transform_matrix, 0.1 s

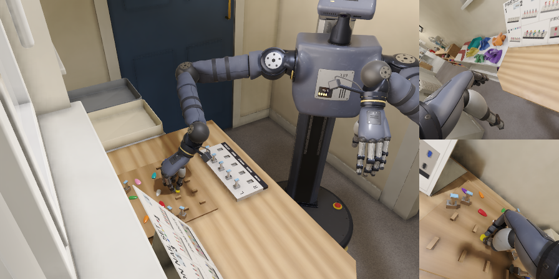R 479 -521 25, 0 0 -100, 60 -80 0, 0, tips 14 38 125, 16 55 126, 6 44 71, -10 40 63, -21 39 57. L 526 25 277, 0 0 -100, -100 0 0, 96, tips 15 12 123, 21 -106 124, 4 -106 125, -13 -107 122, -28 -104 102. Base. Camera 1306 -228 873, -79 -16 -59, -18 98 -2
right matrix: 0.801 0.599 0.004 0.479 0.599 -0.801 0.000 -0.521 0.003 0.003 -1.000 0.025; gripper: 0.000; thumb: 0.014 0.038 0.125; index: 0.016 0.055 0.126; middle: 0.006 0.044 0.071; ring: -0.010 0.040 0.063; little: -0.021 0.039 0.057
left matrix: 0.000 -1.000 0.000 0.526 -1.000 0.000 -0.001 0.025 0.001 0.000 -1.000 0.277; gripper: 0.096; thumb: 0.015 0.012 0.123; index: 0.021 -0.106 0.124; middle: 0.004 -0.106 0.125; ring: -0.013 -0.107 0.122; little: -0.028 -0.104 0.102
base: 0.000 0.000 0.000

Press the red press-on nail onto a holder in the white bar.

right matrix: 0.801 0.599 0.002 0.479 0.599 -0.801 -0.001 -0.522 0.000 0.002 -1.000 0.022; thumb: 0.015 0.046 0.122; index: 0.017 0.049 0.125; middle: 0.006 0.044 0.069; ring: -0.010 0.041 0.061; little: -0.020 0.039 0.056
left matrix: 0.000 -1.000 0.000 0.527 -1.000 0.000 0.000 0.024 0.000 0.000 -1.000 0.276
